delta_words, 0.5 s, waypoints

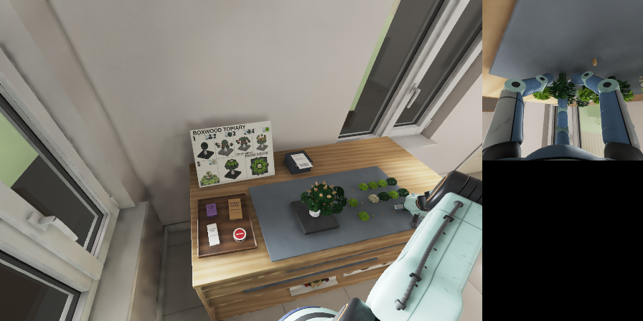R 766 766 527, 30 83 48, -52 -28 81, 35, tips 0 -24 146, 21 12 146, -23 14 146. Base. Head -20 42. Camera 1580, 0 67 74, 100 0 0

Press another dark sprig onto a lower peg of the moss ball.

R up 16 near 1 close 35t500515493i482490492m520489491 B500500500 E501500
